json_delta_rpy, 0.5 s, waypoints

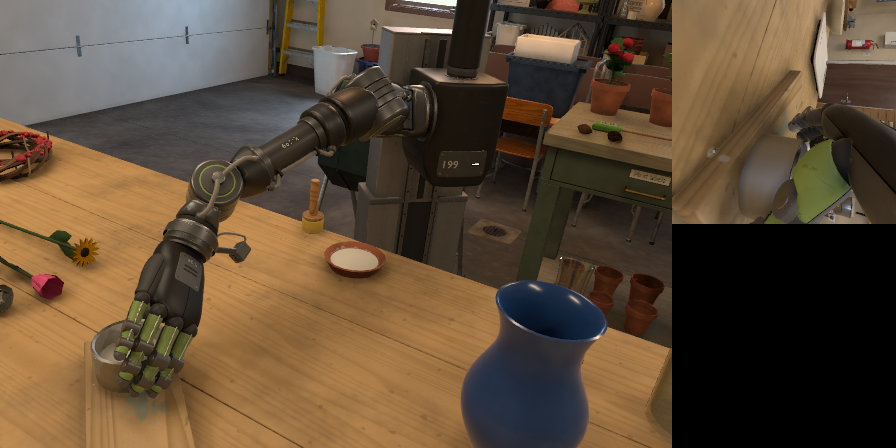R 574 -605 44, 13 -67 -73, 98 18 0, 83, tips 16 -10 109, 25 106 106, 6 108 111, -12 108 107, -31 102 88. Camera 1111 -537 471, -87 24 -44, 23 97 7

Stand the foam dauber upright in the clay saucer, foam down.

{"arm": {"position": {"x": -4.2, "y": 21.9, "z": 21.7}, "thumb": {"thumb_x": 0.6, "thumb_y": 1.9, "thumb_z": 1.0}, "index": {"index_x": -0.2, "index_y": 0.9, "index_z": 0.0}, "middle": {"middle_x": -0.1, "middle_y": 0.1, "middle_z": -0.1}, "ring": {"ring_x": 1.0, "ring_y": -0.1, "ring_z": 0.1}, "little": {"little_x": -0.2, "little_y": 0.9, "little_z": -0.4}}}
